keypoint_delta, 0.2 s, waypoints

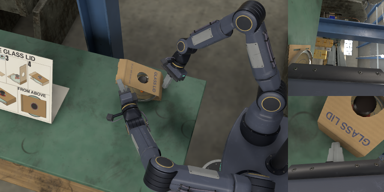R 76 1373 914, -39 88 -28, -58 1 81, 0. L -121 1283 869, -33 1 94, -3 -100 0, 2. Camera 1394, -1 85 53, 100 1 0

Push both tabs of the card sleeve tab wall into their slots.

R504495483514510517514511528 L501500500502506501502497501
